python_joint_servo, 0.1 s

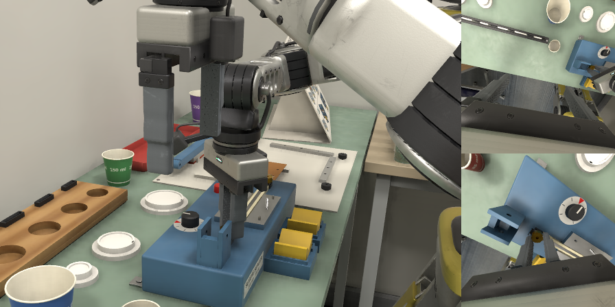R joints 76 -12 -85 82 -105 95 48, 331 148 905, 0 0 -100, 71 -71 0, 21. L joints 157 86 -127 116 -72 115 -147, 302 394 1112, 0 0 -100, 0 -100 0, 110. Torso joints 408. Base. Camera 122 837 1261, 28 -90 -32, -95 -31 4
right.servo_j([1.320, -0.211, -1.492, 1.440, -1.831, 1.662, 0.843])
right.gripper.move(0.021)
left.servo_j([2.748, 1.496, -2.212, 2.025, -1.249, 2.011, -2.566])
left.gripper.move(0.110)
torso.move(0.408)
base.move(0.000, 0.000, 0.000)

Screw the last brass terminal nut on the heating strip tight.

right.gripper.move(0.036)
